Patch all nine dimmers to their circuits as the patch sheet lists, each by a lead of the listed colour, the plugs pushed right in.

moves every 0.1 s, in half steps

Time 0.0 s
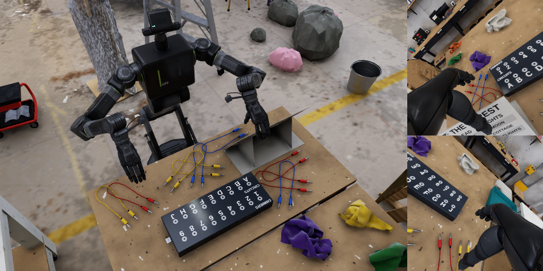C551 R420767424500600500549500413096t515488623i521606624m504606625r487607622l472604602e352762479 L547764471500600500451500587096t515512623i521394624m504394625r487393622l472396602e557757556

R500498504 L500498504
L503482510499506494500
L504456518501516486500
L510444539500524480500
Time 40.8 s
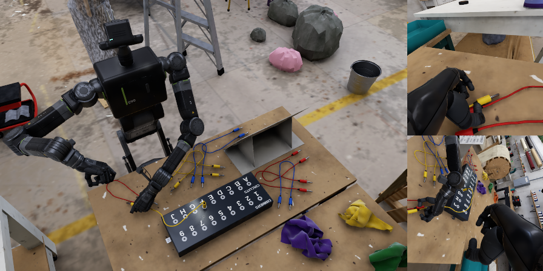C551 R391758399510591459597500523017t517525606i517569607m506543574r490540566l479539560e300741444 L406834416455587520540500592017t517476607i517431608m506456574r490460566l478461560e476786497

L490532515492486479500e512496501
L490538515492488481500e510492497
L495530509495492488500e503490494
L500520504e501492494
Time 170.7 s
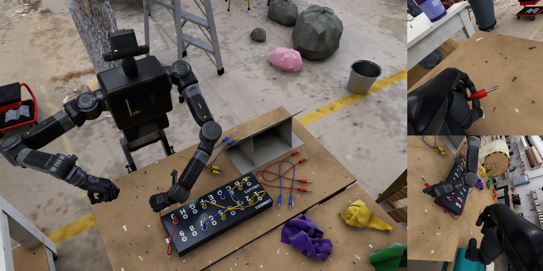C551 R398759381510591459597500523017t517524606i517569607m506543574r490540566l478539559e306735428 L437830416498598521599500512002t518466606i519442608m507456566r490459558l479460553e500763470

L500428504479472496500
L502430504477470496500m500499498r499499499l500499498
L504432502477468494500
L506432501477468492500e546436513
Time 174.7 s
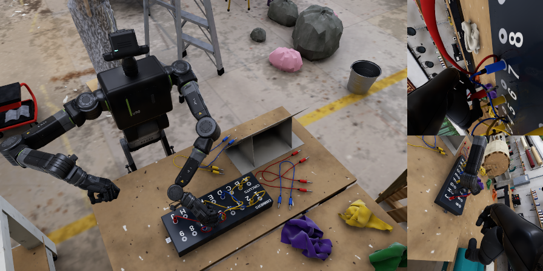C551 R398758381510591459597500523017t517524606i517569607m506543574r490540566l478539559e306735428 L505811389586547521477499597002t518466606i518443608m507455563r490457556l478458550e496752463

L498512500e492524505
L500510504e497522506
L502508504e496518504
L500508502e494518503
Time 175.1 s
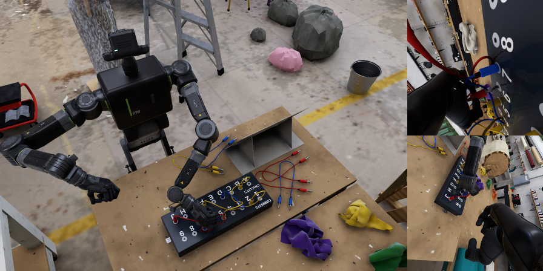C551 R398758381510591459597500523017t517524606i517569607m506543574r490540566l478539559e306735428 L505814388585548521477499597002t518466606i518443608m507455563r490457556l478458550e495756464

L500506502e494516503
L494506501e492516503
L492506501e490514503
hold
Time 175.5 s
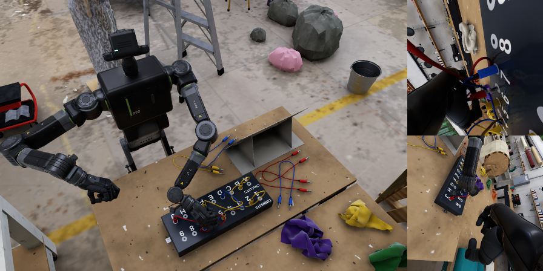C551 R398758381510591459597500523017t517524606i517569607m506543574r490540566l478539559e306735428 L505815388586547521477499597002t516466606i518442608m507455563r490457556l478458550e494759465

hold
hold
hold
L498498504
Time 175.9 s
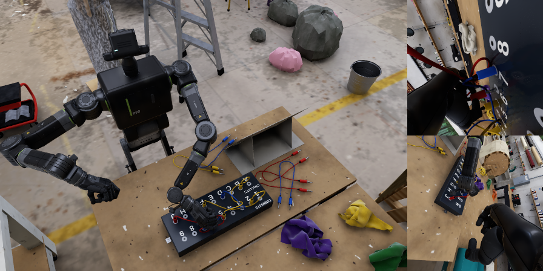C551 R398759381510591459597500523017t517524606i517569607m506543574r490540566l478539559e306735428 L504815388585548521477499597002t517466606i518442608m507455563r490457556l478458550e494760465

L498486504
L498480504
L498480502
L502486502
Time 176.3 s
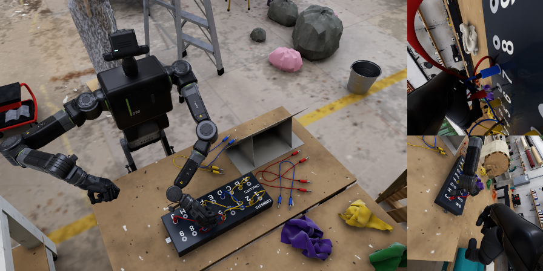C551 R398758381510591459597500523017t517524606i517569607m506543574r490540566l478539559e306735428 L504813388586547521477499597002t517466606i518442608m507455563r490457556l478458550e495758465

hold
hold
hold
L504496504497500494500
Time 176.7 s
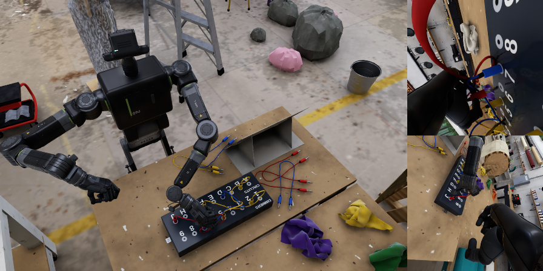C551 R398758381510591459597500523017t517524606i517569607m506543574r490540566l478539559e306735428 L504812388586547521477499597002t517466606i518443608m507455563r490457556l478458550e495758465

L508496503495500486500
L511496505492500485500
L510496503492500485500
L510498503492500485500e490520503
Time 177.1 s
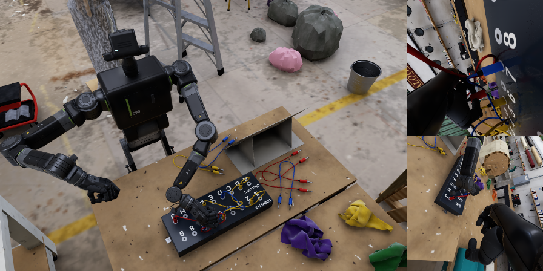C551 R398758381510591459597500523017t517524606i517569607m506543574r490540566l478539559e306735428 L506811388590539519477506597002t517466606i518443608m507455563r490457556l478458550e494759465

L510500503494500485500e488524505
L507504505e490524505
L504506504e490518503
L502510504e492518505
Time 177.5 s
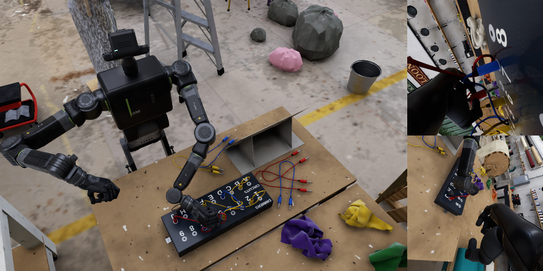C551 R398758381510591459597500523017t517524606i517569607m506543574r490540566l478539559e306735428 L507813388592534518477509597002t517466606i518443608m507455563r490457556l478458550e493763466

L500510502e490516503
L498508502e490516503
L496506502e490514503
L492506503e488514503
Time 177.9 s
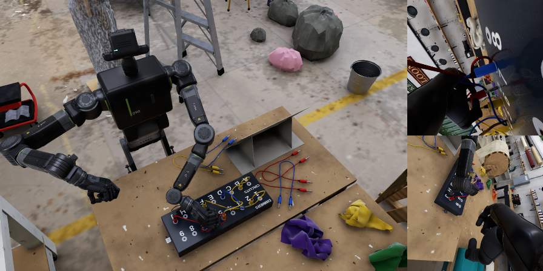C551 R398758381510591459597500523017t517524606i517569607m506543574r490540566l478539559e306735428 L507813388592534518478509597002t517466606i518442608m507455563r490457556l478458550e491766467

L490506503500500500500e486514501
L492506503
hold
hold
L498506504
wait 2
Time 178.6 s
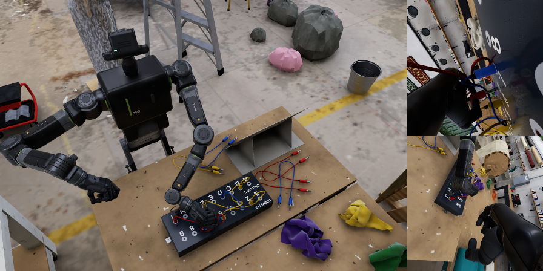C551 R398758381510591459597500523017t517524606i517569607m506543574r490540566l478539559e306735428 L506814388592534518477510597002t516466606i518442608m507455563r490457556l478458550e490767467

L498500504
L498492504e502504502
L500486502e504506504
L500482502e504504504
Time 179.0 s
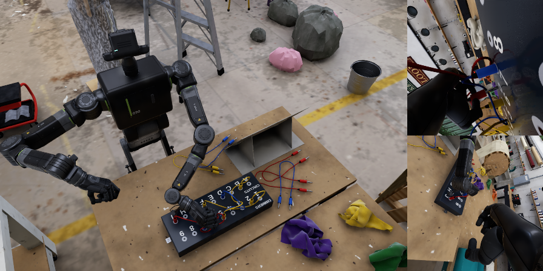C551 R398759381510591459597500523017t517524606i517569607m506543574r490540566l478539559e306735428 L505813388592534518477509597002t517466606i518443608m507455563r490457556l478458550e491768468

L500486504
hold
hold
hold
L504498502501500508500
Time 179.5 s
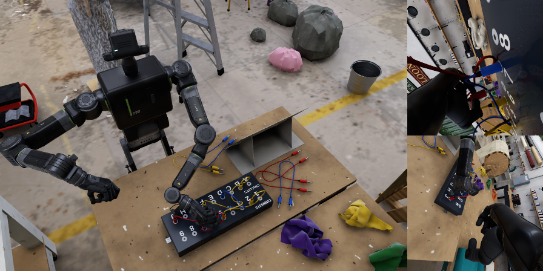C551 R398758381510591459597500523017t517524606i517569607m506543574r490540566l478539559e306735428 L505811388592534518478509597002t517466606i518443608m507455563r490457556l478458550e492768468

L508500503501500514500
L511500505502500518500
L509504505502502518500
L506506503
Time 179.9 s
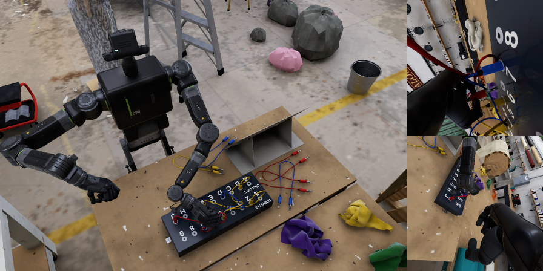C551 R398758381510591459597500523017t517524606i517569607m506543574r490540566l478539559e306735428 L507812388588544518477505597002t517466606i518443608m507455563r490457556l478458550e496768469

L504508502501500506500
L502510502
L500510502
L498508502
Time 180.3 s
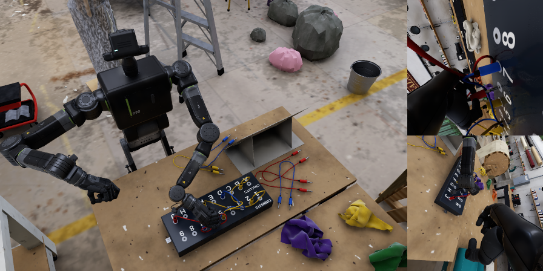C551 R398758381510591459597500523017t517524606i517569607m506543574r490540566l478539559e306735428 L507814388587546519477504597002t517466606i518442608m507455563r490457556l478458550e495768470

L496510504
L492510503
L488510503
L490510503
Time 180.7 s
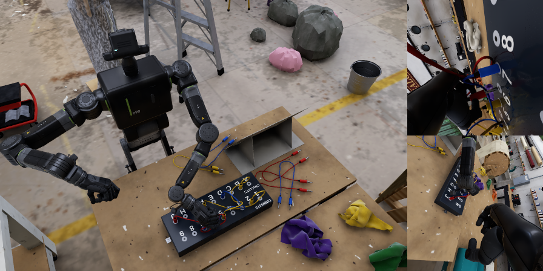C551 R398758381510591459597500523017t517524606i517569607m506543574r490540566l478539559e306735428 L506814388587546518477505597002t516466606i518442608m507455563r490457556l478458550e494768469

hold
R502498502
hold
hold
L498502504
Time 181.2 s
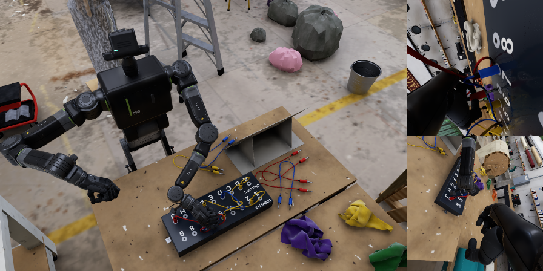C551 R398758381510591459597500523017t517524606i517569607m506543574r490540566l478539559e306735428 L506814388587546518477505597002t516466606i518442608m507455563r490457556l478458550e494768469

L498494504
L498486504
L500480502
L500484502
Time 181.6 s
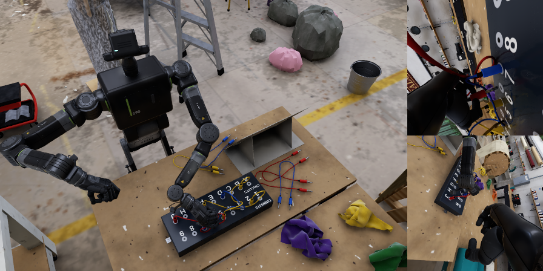C551 R398759381510591459597500523017t517524606i517569607m506543574r490540566l478539559e306735428 L505812388587546518477504597002t517466606i518443608m507455563r490457556l478458550e495768469

hold
hold
hold
L500498504504500502500
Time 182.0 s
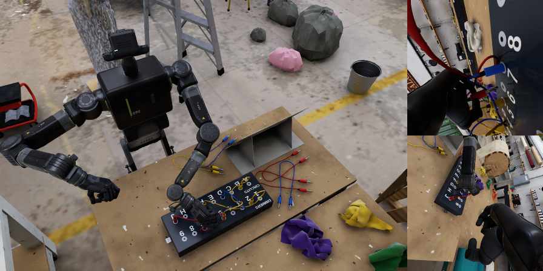C551 R398758381510591459597500523017t517524606i517569607m506543574r490540566l478539559e306735428 L505812388587546519477504597002t517466606i518443608m507455563r490457556l478458550e495767469

L498500504509500505500
L498504504
L500508504
L500510504
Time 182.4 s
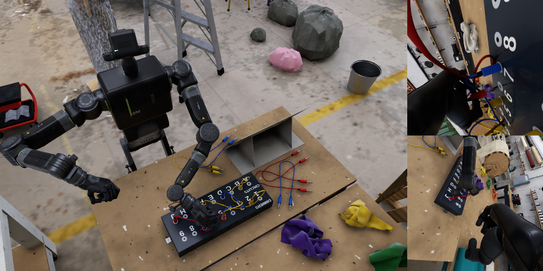C551 R398758381510591459597500523017t517524606i517569607m506543574r490540566l478539559e306735428 L505813389586547521477500597002t517466606i518443608m507455563r490457556l478458550e495767469

L500510502
L498508502
L498506502
L496504502
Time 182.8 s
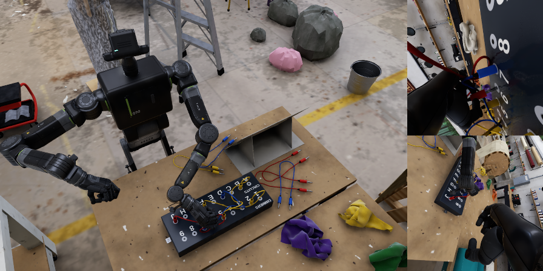C551 R398758381510591459597500523017t517524606i517569607m506543574r490540566l478539559e306735428 L505815388586547520477500597002t517466606i518443608m507455563r490457556l478458550e494768469

L496504500
hold
L498498502
hold
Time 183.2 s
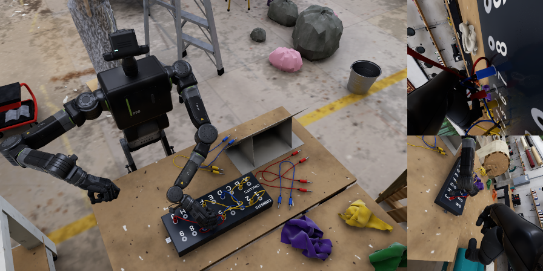C551 R398758381510591459597500523017t517524606i517569607m506543574r490540566l478539559e306735428 L504815388586547520477500597002t517466606i518442608m507455563r490457556l478458550e493769469

hold
hold
L494506503497500514500
L492516503493500529500
L494526503490500537500
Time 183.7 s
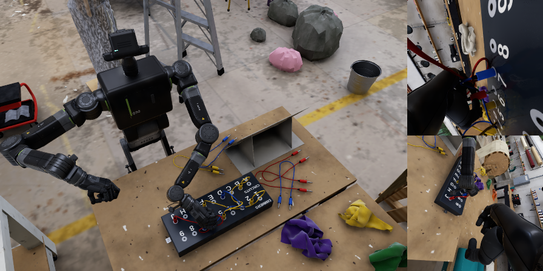C551 R398758381510591459597500523017t517524606i517569607m506543574r490540566l478539559e306735428 L503817388581555519477500597002t516466606i518442609m507455563r490457556l478458550e495769470

L496538504492500535500
L500542504494500523500
L501544506e501510506
L502538504e496506502
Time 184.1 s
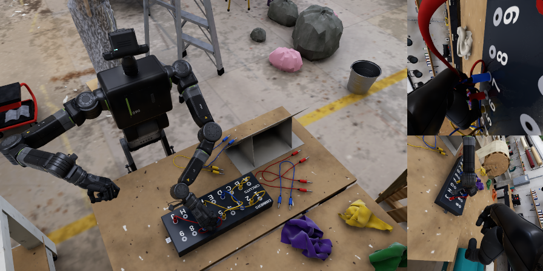C551 R398758381510591459597500523017t517524606i517569607m506543574r490540566l478539559e306735428 L502822388572568516477502597002t515466606i518442609m507455563r490457556l478458550e498771472

Le496504500
hold
hold
L502510502
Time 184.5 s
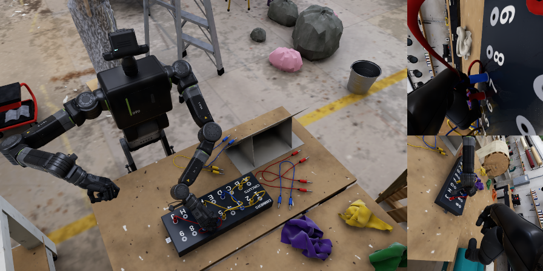C551 R398758381510590459597500523017t517524606i517569607m506543574r490540566l478539559e306735428 L502823388571568516477502597003t515466606i518442609m507455563r490457556l478458550e498771472

L502504502t504488494i503513491m500500502r500501502l500501501
L502498502t503499499i501500496m500501507r500501503l501501503
L498492500t502507501i499490499m500500508r500502508l501502507
L481472496t501508501i499489499m500500506r500501506l500502505
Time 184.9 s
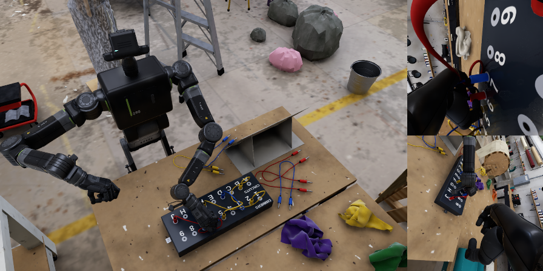C551 R398758381510591459597500523017t517524606i517569607m506543574r490540566l478539559e306735428 L502822388571568516477501597009t517470607i518436607m507456570r490459561l479460555e498771472

L465446494500504500500t500509501i498489500m500500505r500501505l500501503
L459428494500514502500t500504500i499493500r500500503l500500502
L466420498500524504500
L474414503499532508500t500499499r500500502l500500502
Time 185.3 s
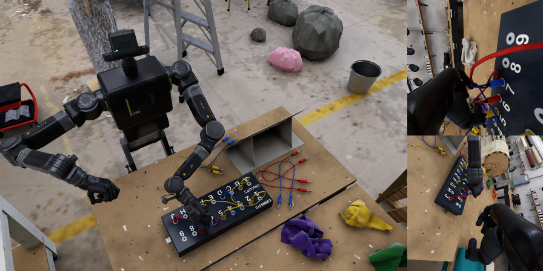C551 R398759381510591459597500523017t517524606i517569607m506543574r490540566l478539559e306735428 L494808386571570508488500599019t517476607i516427608m507456574r490460565l478461558e500767471

L479410512499536510500i500502500e560462520
L496416537500536516500i500503500l501500501
L513426563502532522500i500503500
L529446585505526530500i500502500
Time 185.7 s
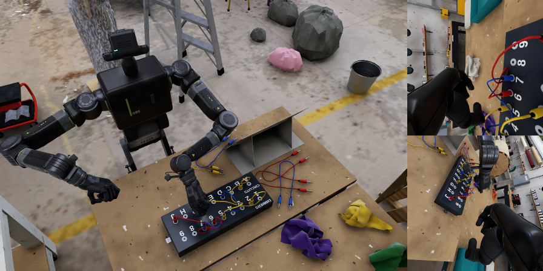C551 R398759381510591459597500523017t517524606i517569607m506543574r490540566l478539559e306735428 L493792394562578492512500599017t517475606i517430608m507456574r490460566l479461559e516761479

L536460595506520534500
L538470595506512534500i500501500
L535476585507508531500
L522486554506504521500
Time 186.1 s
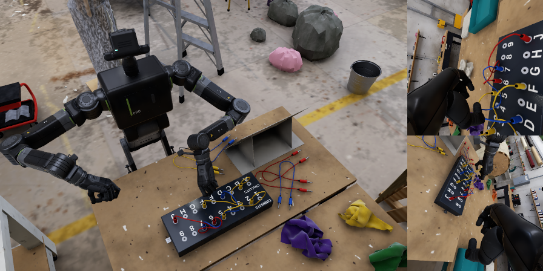C551 R398758381510591459597500523017t517524606i517569607m506543574r490540566l478539559e306735428 L499787411543590490521501598016t517475606i517431608m507456574r490460566l479461559e531759497

hold
L500500504
hold
hold
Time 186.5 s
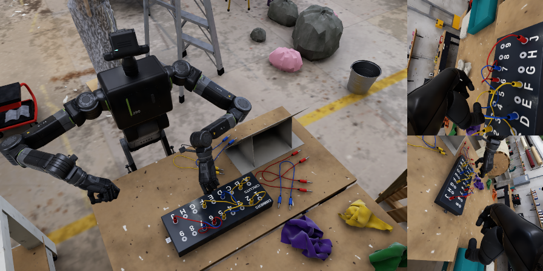C551 R398759381510591459597500523017t517524606i517569607m506543574r490540566l478539559e306735428 L499787412541591491521500598016t517475606i517431608m507456574r490460566l479461559e533759500

hold
hold
L505500506
hold
hold
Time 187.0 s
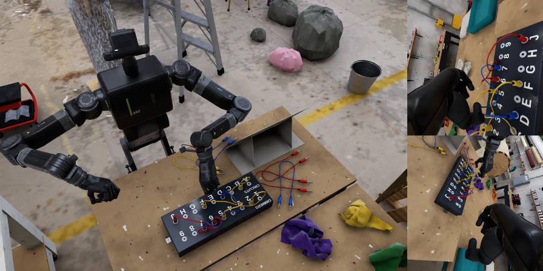C551 R398758381510591459597500523017t517524606i517569607m506543574r490540566l478539559e306735428 L500787412541591491521500598016t517475606i517431608m507456574r490460566l479461559e533759501

hold
hold
B494505500
B483513500
B472522501
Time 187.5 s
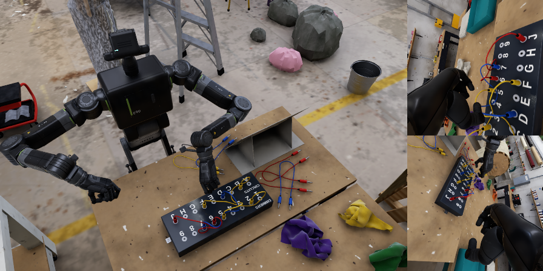C551 R399760382510591460597499523017t517524606i517569607m506543574r490540566l478539559e307735432 L500788414541591492521499598016t517475606i517431608m507456574r490460566l479461559e534759504

B462529501
B455535501
B451538501
B453537501
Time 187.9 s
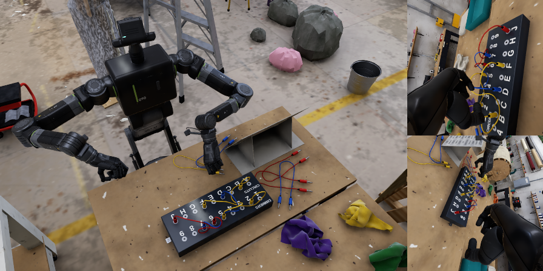C551 R403758408510590458597500523017t517524606i517569607m506543574r490540566l478539559e311735454 L505787440541591491521500598016t517475606i517431608m507456574r490460566l479461559e538759528

B457534501
B463529500
B472521500
B483513500
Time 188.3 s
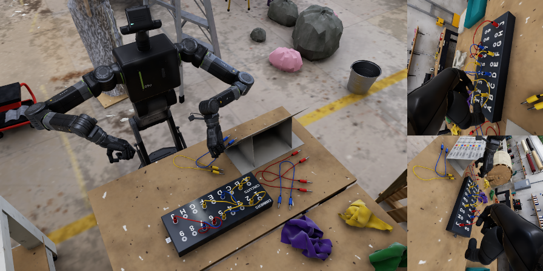C551 R407758428510590459597500523017t517524606i517569607m506543574r490540566l478539559e314735473 L508787460541591491521501598016t517475606i517431608m507456574r490460566l479461559e541759547

hold
R499504488502500500500
hold
hold
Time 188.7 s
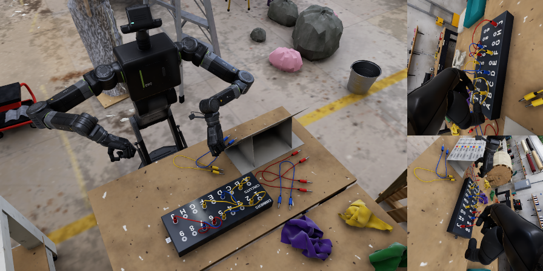C551 R407759428510591459597500523017t517524606i517569607m506543574r490540566l478539559e315735475 L509787460541591491521500598016t517475606i517431608m507456574r490460566l479461559e541759549

hold
hold
R527496529508508497500 L491486531500508500500
R553500545518516496500 L481476550500516500500
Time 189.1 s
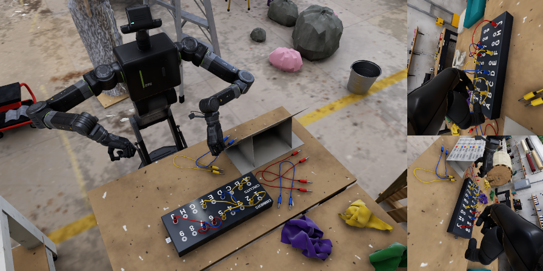C551 R409758430510591461598499521017t517524606i517569607m506543574r490540566l478539559e315735475 L508787462541591490522500597016t517475606i517431608m507456574r490460566l479461559e542759550

R577502562526522495500 L481464570500522500500
R584502572527526493500 L491458581500524500500
R589504577529526493500 L513452583500526500500
R587504577527526493500 L536450577500526502500
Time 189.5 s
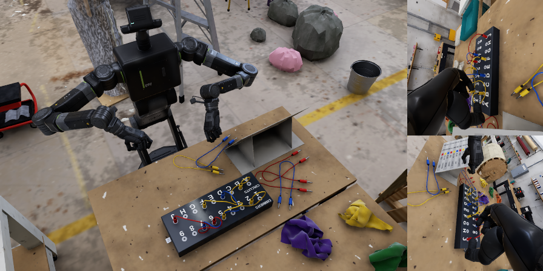C551 R425760444509597477600492504017t517524606i517569607m506543574r490540566l478539559e325738467 L506779476540590483538500592016t517475606i517431608m507456574r490460566l479461559e548755562

R587506577527524493500e564506457 L558450568500528502500
R586510575525524493500 L569452559500528502500
R586514575525524493500 L576454554500526500500
R586520575525522493500 L580456550500526500500
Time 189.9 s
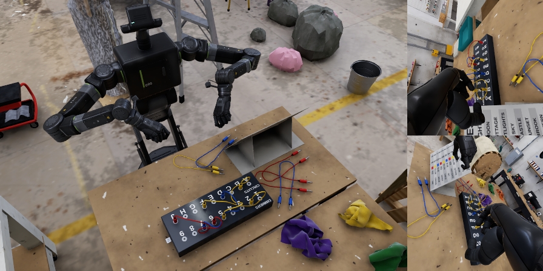C551 R442762460510599493598489485017t517524606i517569607m506543574r490540566l478539559e339740458 L518769489535590476555500584016t517475606i517431608m507456574r490460566l479461559e553746584

R584526574525522493500 L581456548500526500500
R582530574523520493500 L581456546500526500500
R580534572521520494500 L577458542500526500500
R580538572521520494500 L568462539500522500500
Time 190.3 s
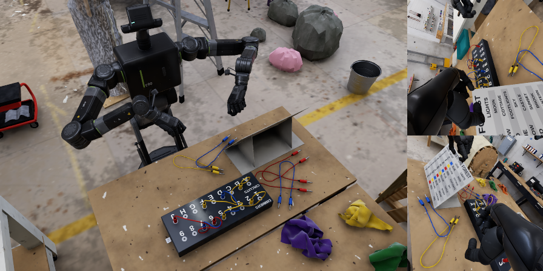C551 R460768475514599508595489470017t517524606i517569607m506543574r490540566l478539559e358746452 L535761498531590470569501572016t517475606i517431608m507456574r490460566l479461559e553739600

R578542568519518494500 L541476526500514500500
R575546566519518494500e595544504
R573550565517516494500 L498498500
R573554563517516494500
